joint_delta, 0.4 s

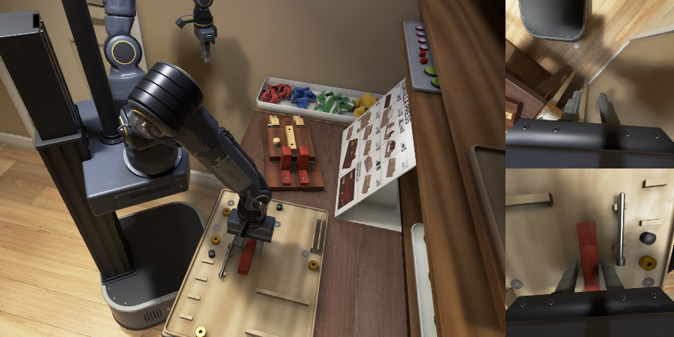R joints 85 29 34 123 -63 30 -54, 230 -461 785, -1 0 -100, -80 61 0, 40. L joints 0 11 -12 119 -23 48 3, 361 298 936, 0 -1 -100, 0 100 -1, 30. Torso joints 505. Base. Camera 1 -945 1601, 30 65 -70, 92 -39 3

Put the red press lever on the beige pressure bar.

R494506492499489497511460 B500500500
